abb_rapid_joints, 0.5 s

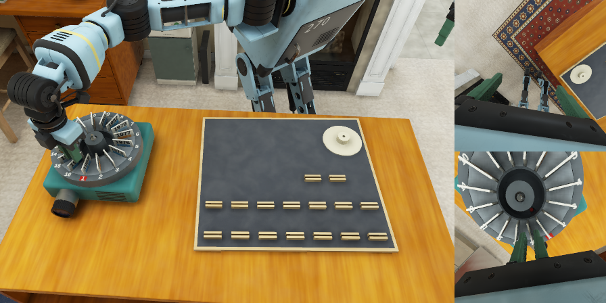R joints 105 113 -85 57 -86 90 5, 106 -841 141, 0 0 -100, 87 49 0, 15. L joints 125 37 -74 113 108 -106 81, 407 145 284, 0 0 -100, 0 -100 0, 110. Torso joints 436. Base. Camera 736 -804 818, -50 34 -80, 56 83 0
T_ROB_R: MoveAbsJ [105.4,112.6,-84.8,57.0,-86.3,89.9,5.2], vmax, fine, tool0;
T_ROB_R: g_MoveTo 14.8;
T_ROB_L: MoveAbsJ [124.8,36.8,-74.4,113.4,108.1,-106.5,80.6], vmax, fine, tool0;
T_ROB_L: g_MoveTo 110.0;
Set_torso [436.4];
Set_base [0.0,0.0,0.0];

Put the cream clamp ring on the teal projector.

T_ROB_R: MoveAbsJ [103.6,116.2,-75.9,65.9,-88.4,96.7,4.6], vmax, fine, tool0;
T_ROB_R: g_MoveTo 51.0;
T_ROB_L: MoveAbsJ [124.6,36.9,-74.5,113.4,108.0,-106.4,80.6], vmax, fine, tool0;
Set_torso [437.3];
Set_base [-0.1,-0.1,0.0];
